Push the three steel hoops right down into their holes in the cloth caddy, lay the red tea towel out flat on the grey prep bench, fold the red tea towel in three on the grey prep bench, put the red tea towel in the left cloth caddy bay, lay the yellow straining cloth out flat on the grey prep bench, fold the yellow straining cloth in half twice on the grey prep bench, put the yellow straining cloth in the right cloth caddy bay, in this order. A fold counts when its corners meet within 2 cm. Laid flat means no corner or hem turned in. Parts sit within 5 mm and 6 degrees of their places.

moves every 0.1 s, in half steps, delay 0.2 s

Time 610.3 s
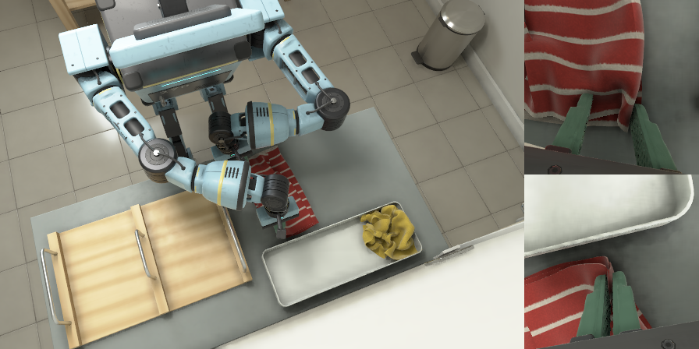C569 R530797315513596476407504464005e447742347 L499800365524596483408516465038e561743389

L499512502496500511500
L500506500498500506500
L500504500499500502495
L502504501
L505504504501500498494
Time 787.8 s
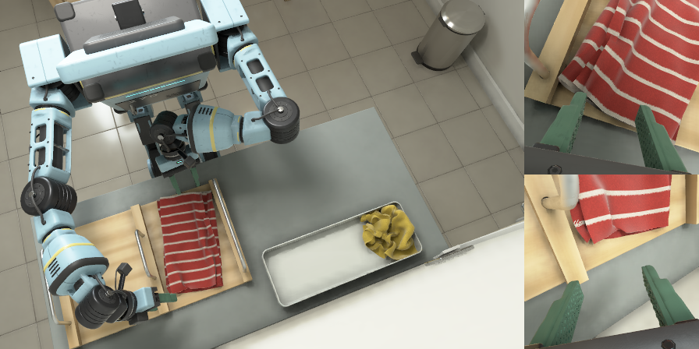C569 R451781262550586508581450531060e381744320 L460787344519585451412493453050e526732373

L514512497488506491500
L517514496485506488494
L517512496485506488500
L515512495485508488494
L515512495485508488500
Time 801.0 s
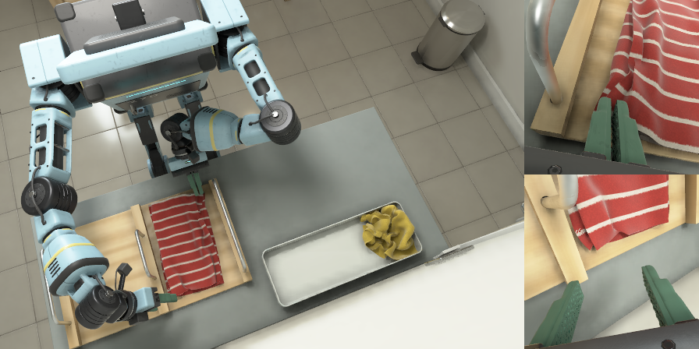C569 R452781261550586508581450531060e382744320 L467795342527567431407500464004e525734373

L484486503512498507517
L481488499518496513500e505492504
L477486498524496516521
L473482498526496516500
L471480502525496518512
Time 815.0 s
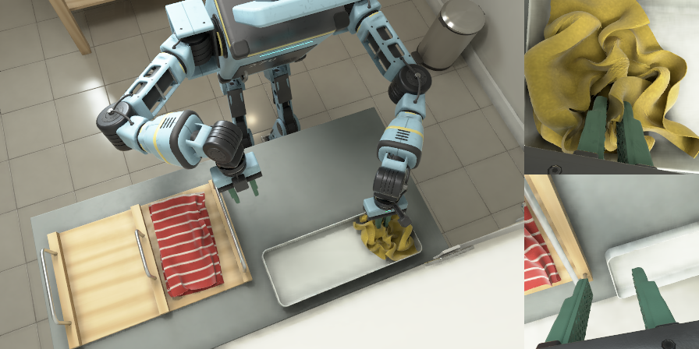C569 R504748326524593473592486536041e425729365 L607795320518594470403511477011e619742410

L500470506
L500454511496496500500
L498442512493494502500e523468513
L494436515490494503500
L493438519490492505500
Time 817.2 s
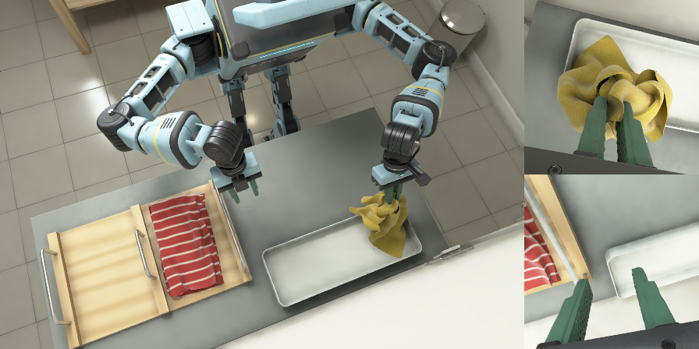C569 R504748326524593473592486536041e425729365 L604760329517588456407500464011e631727419

L490436513496500499500
L489430517495500496500
L487428523493500497500
L481430531492500499500e506460517
L473440543495500502500
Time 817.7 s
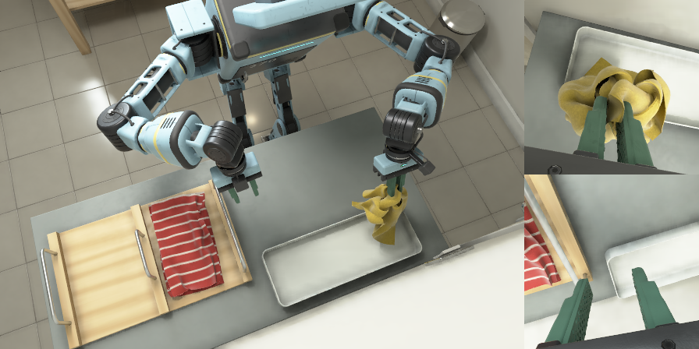C569 R504748326524593473592486536041e425729365 L602748331518587453407500464011e631722420

L466454553497500507500
L461474562498500510500
L459476568496500509500
L458480565496500509500
L461482558498500510500e512488518
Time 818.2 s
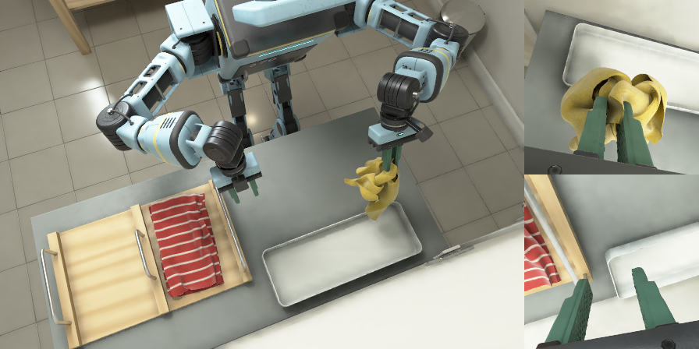C569 R504748326524593473592486536041e425729365 L595734342515585449407496464011e635715425

L464484548499500508500
L470486538500500506500
L483492521
L493498506499500502500
hold
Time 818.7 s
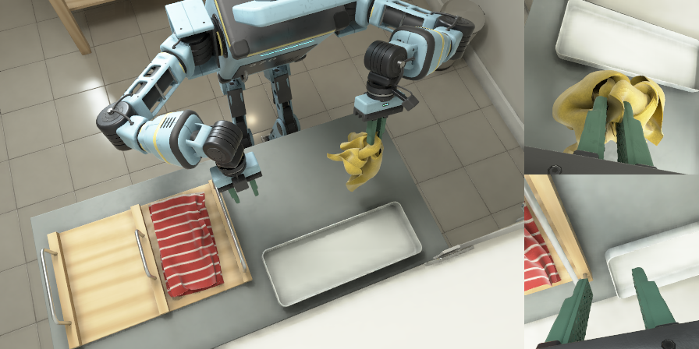C569 R504748326524593473592486536041e425729365 L584729359509584447408487464011e637712429

L500500500
hold
hold
hold
hold
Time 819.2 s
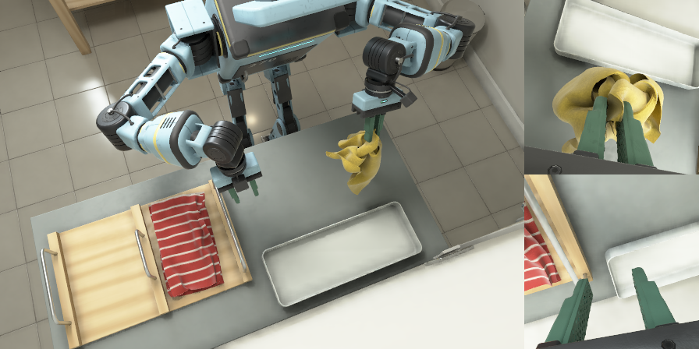C569 R504748326524593473592486536041e425729365 L583728360508584446408486464011e638712429

hold
hold
hold
hold
hold
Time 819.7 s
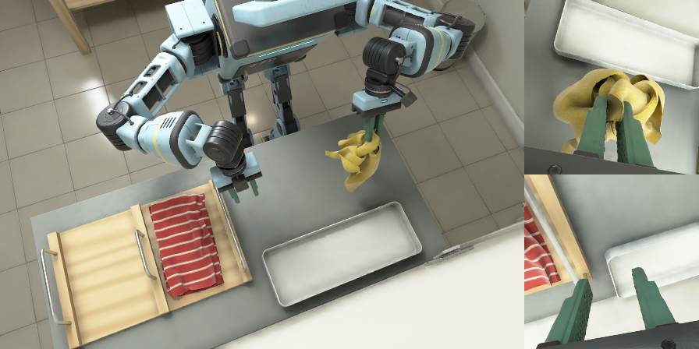C569 R504748326524593473592486536041e425729365 L583728360508584446408486464011e638712429

hold
hold
hold
hold
hold
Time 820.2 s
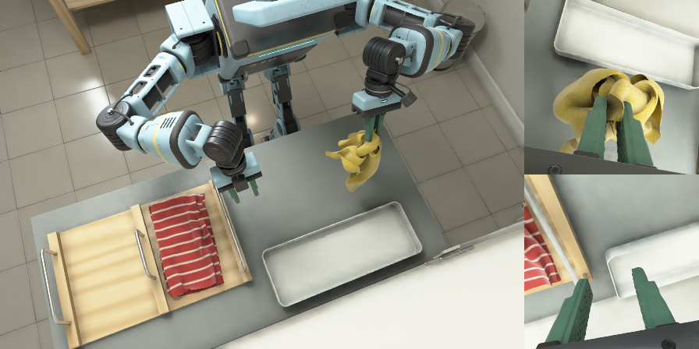C569 R504748326524593473592486536041e425729365 L583728360508584446408486464011e638712429

hold
hold
hold
hold
hold
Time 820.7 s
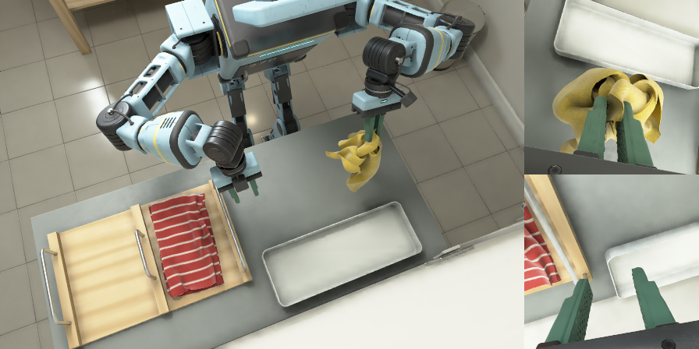C569 R504748326524593473592486536041e425729365 L583728360508584446408486464011e638712429

hold
R507500505500494496500
R513498511497488490500
R518498515497480486500
R519498516496474483500
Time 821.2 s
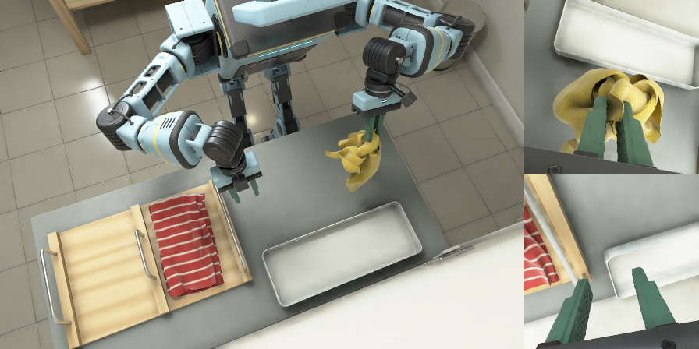C569 R504748326525593473592486537041e425729365 L583728360508584446408486464011e638712429

R522500519495472481500
R522500521493470480500
R521502523495470481500
R519500522495472479500
R521498523495472479500
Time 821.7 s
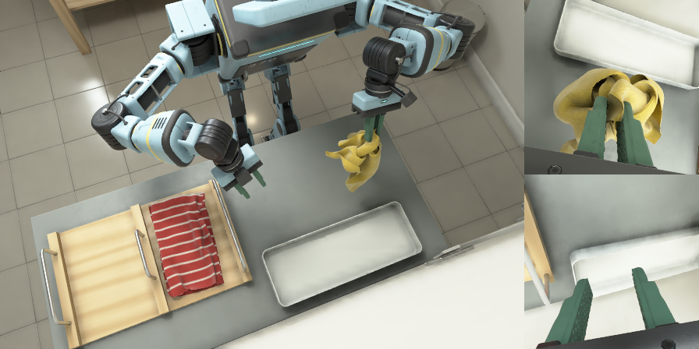C569 R510748331546586478577474559041e419733367 L583728360508584446408486464011e638712429

R522498521495472481500
R522500521495472481500
R521500523496470481500
R522498526496470481500
R524498526495472479500
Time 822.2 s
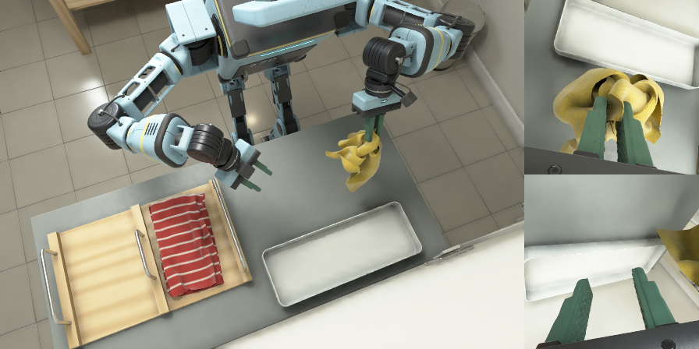C569 R515747337564576487555467576041e415739370 L583728360508584446408486464011e638712429

R525500525493474478500
R526500521489476479500
R531498520485478477500
R533500521483482476500
R534500522483484476500
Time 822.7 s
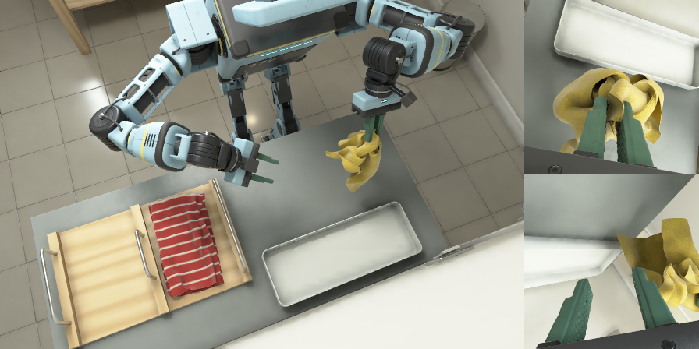C569 R522747343578562502526464589041e414745371 L583728360508584446408486464011e638712429

R534500522482484474500
R536502523482482474500e504524500
R536502523482482476500
R536500523482484476500
R536498523482484476500
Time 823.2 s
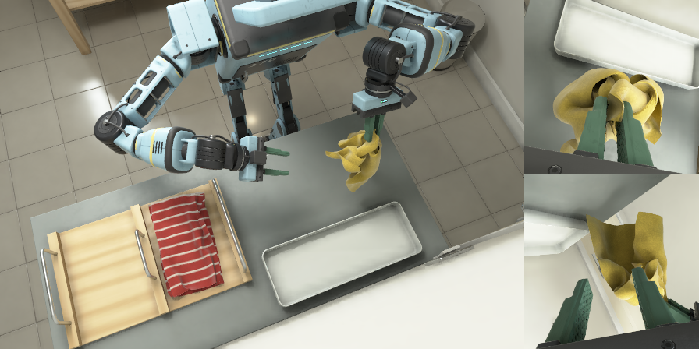C569 R532747350590542509501477597041e415751371 L583728360508584446408486464011e638712429

R533500521482482476500
R529500520483484476500
R524500516486488480500
R518500514491490486500
R510502508495494492500
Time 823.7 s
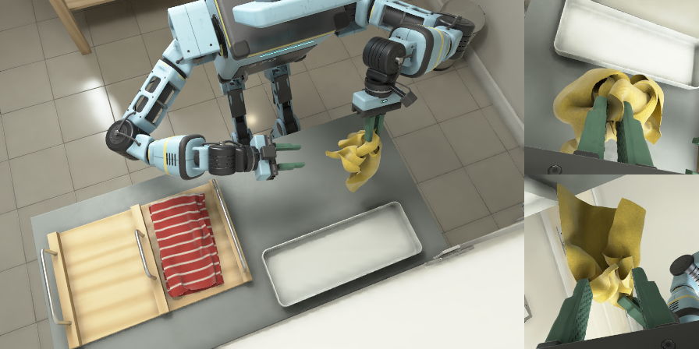C569 R541747355595525518483495598041e420761370 L583728360508584446408486464011e638712429

R503500503499498497500
hold
hold
L501490503500504500500
L500480504500510500500
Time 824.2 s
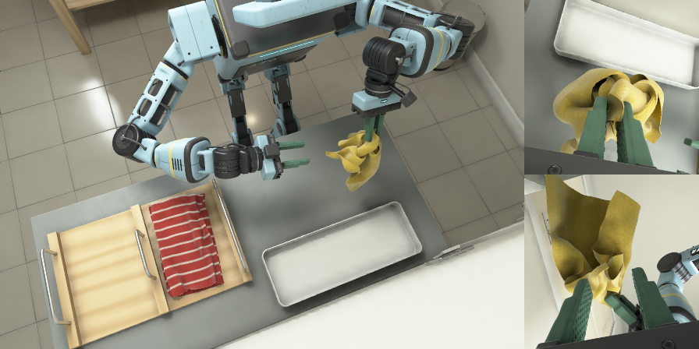C569 R544747358596517522477503597041e423765370 L583728360508584446408486464011e638712429

R504500501501504498500 L502470507500516500500
R509500504500508496503 L502462507500518500500
R518500505500512494500 L503458508500520500500
R522500504501516492495 L503458508500520500500
R524498505499516491500 L505458508500520500500e504484512
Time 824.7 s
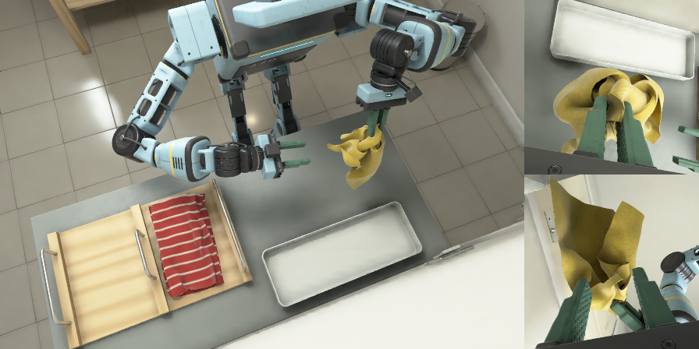C569 R545747358597516519480503598044e423765370 L583722361502584446404486474011e638711430

R522496504499516491500 L505458510500520500500
R522498504499518491500 L504458512500522500500
R522502504499518491500 L504462512500520500500
R521498506499514491500e515514495 L504460512500520500500
R521498508499514491503 L502462511500520500500
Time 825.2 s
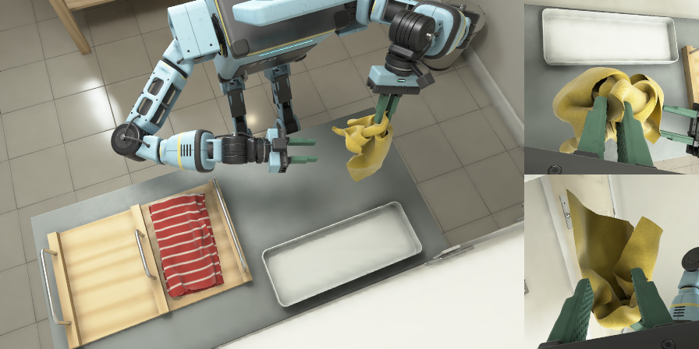C569 R551747359600508504496504600039e423762369 L584711364492584447401486494011e639708433

R521498506499516491500 L503462510500518500500
R520496503500518489497 L503460510500518500500
R520500503502518490500 L503462510500520500500
R519500505499518491500 L503458510498520499500
R521498506499518491500 L500460511500520500500
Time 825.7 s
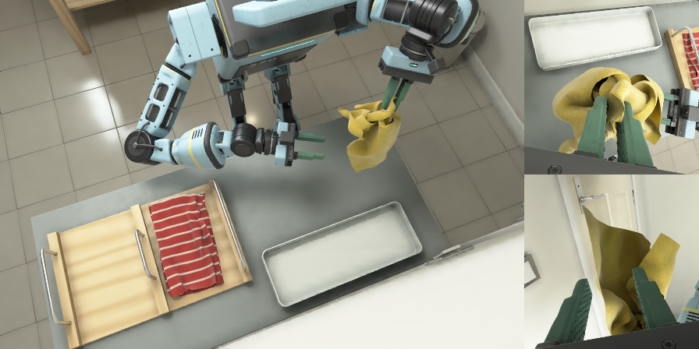C569 R557746361599499490510504599038e430775370 L585700367482584449402486512011e638705434

R521498506500518489500 L499460513500520500500
R521498506500516489500e565570536 L501460513500520500500e490480505
R521498506499516491503e571570545 L501460513500520500500
R521498508499518491500e578570558 L502466511500518500500
R521498506499518491495e583570573 L503474510500512500500
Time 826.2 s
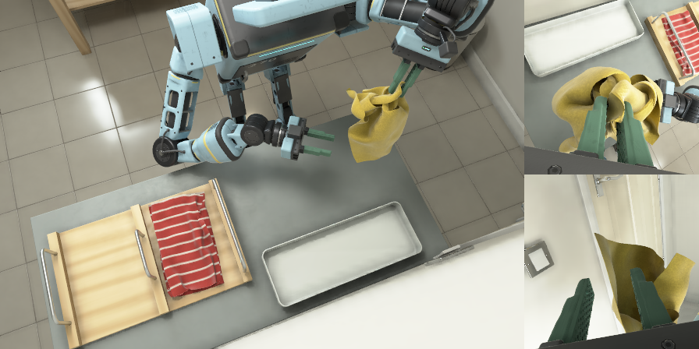C569 R562746362596491475525503597038e446795379 L586690369473584453405486529011e635700434

R519500505499514491500e584564582 L502486505500506500500
R513500505500510494500e577552583
R506500502e549530557
R502498501501502498500
hold
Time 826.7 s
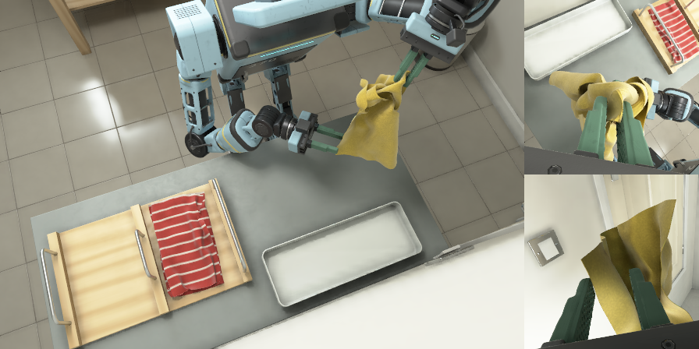C569 R567746364591483462539501592036e467812398 L586683372468584457409486540011e633697434

hold
hold
hold
hold
hold
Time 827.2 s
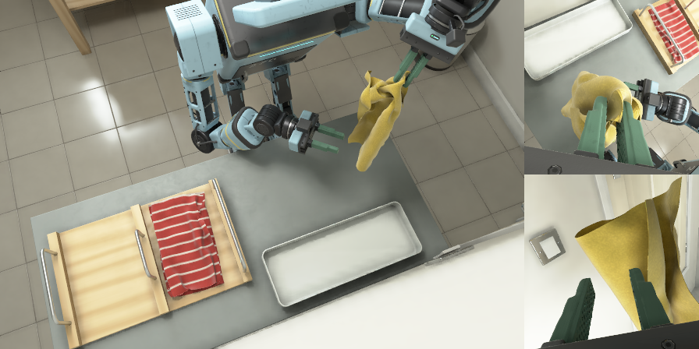C569 R568745364590482460540500591036e470814401 L586683372468584457409486540011e633697434

hold
hold
hold
hold
hold
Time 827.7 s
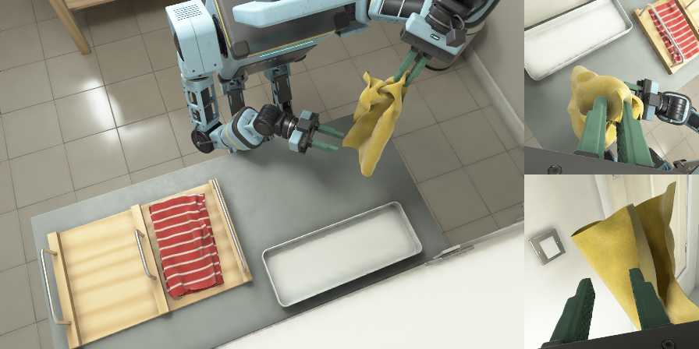C569 R568745364590482460540500592036e470814401 L586683372468584457409486540011e633697434

hold
hold
hold
hold
hold
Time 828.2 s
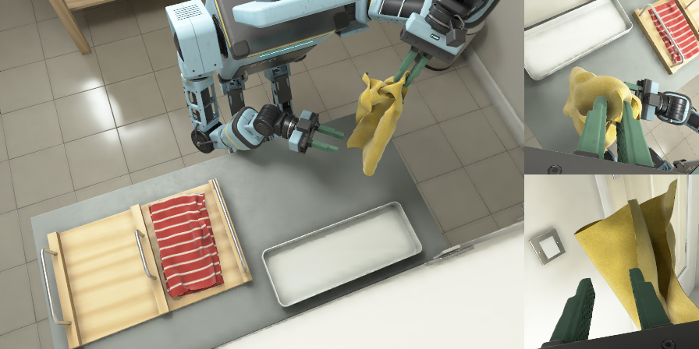C569 R568745364590482460540500592036e470814401 L586683372468584457409486540011e633697434

hold
hold
hold
hold
hold
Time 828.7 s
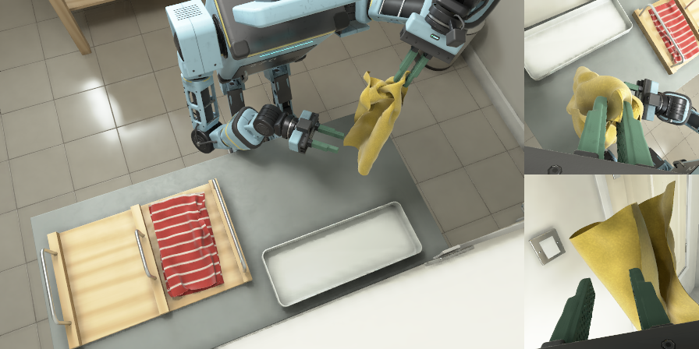C569 R568745364590482460540500592036e470814401 L586683372468584457409486540011e633697434

hold
hold
hold
hold
hold
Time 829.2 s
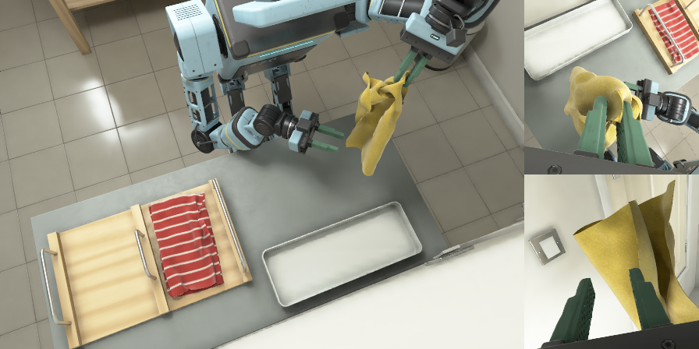C569 R568745364590482460540500592036e470814401 L586683372468584457409486540011e633697434

hold
hold
hold
hold
hold
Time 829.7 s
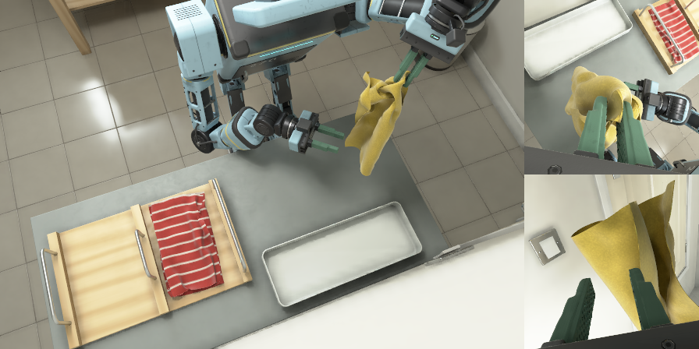C569 R568745364590482460540500592036e470814401 L586683372468584457409486540011e633697434

hold
R500498500 L500494500
R500486500e514492518 L500480500e492496488
R497466501498500499500e527478536 L499464504498500499500e486486482
R499448502e530464538 L498450506496500499500e482472485
R499440502498500499500e531454531 L498440506e476462491
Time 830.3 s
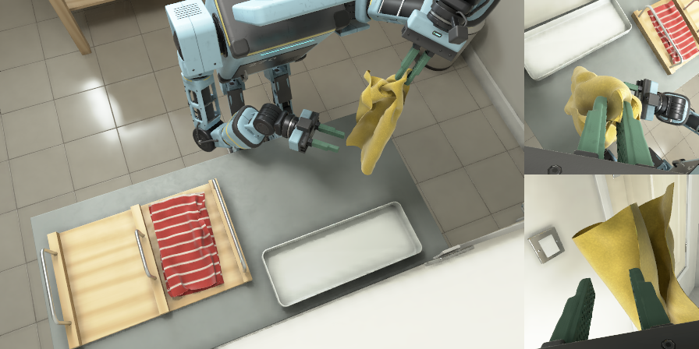C569 R568744364590482460540500592036e472813402 L586681372468584457409486540011e632697433

R499446502e520452527 L499444504e478458496
R499452502e510452523 L499452504498500499500e482460502
R500458500e502454522 L499460502e485464505
R500460500498500499500e500452523 L499460502e484462509
R500462500e501452526 L500460500e479462509
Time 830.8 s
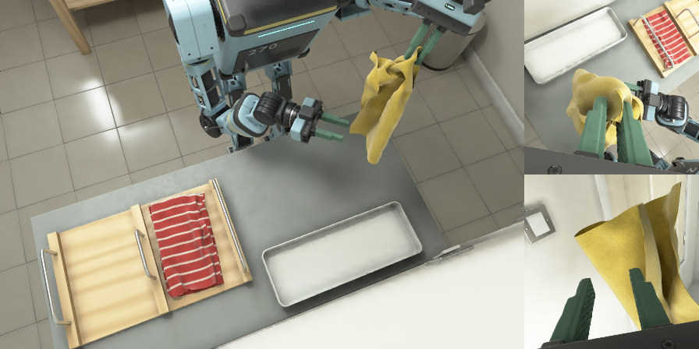C569 R567729365590481461540501592036e478801410 L586666374468583455409488540011e626686431

R500468500502500501500e499452525 L501466496e477464510
R501482498504500501500e494456528 L502482490502500501500e478472513
R502500494504502501500e493470529 L506500485504500501500e485484511
R503512493504502501500 L506512485504500501500
Re503502508 L504512491
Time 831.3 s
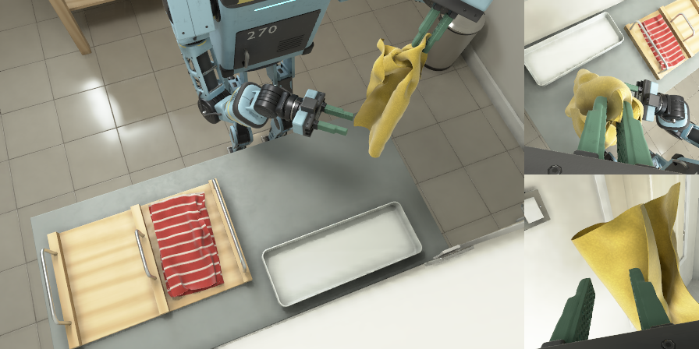C569 R567719365590481461540501592036e478788417 L586656373468583455409487540011e620677434

hold
hold
hold
R499498502 L499496502500500500500
hold
